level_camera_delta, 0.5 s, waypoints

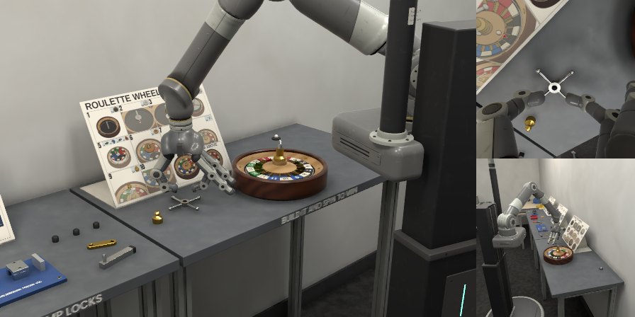R -142 658 1529, 3 100 0, 100 -3 -1, 34, tips 0 -30 158, 30 125 157, 0 27 160, -30 122 159. Base. Camera 701, 0 35 94, 100 0 0

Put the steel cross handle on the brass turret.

R500540500500492500501t500499500i500499500m500500500r500504496 B500500500
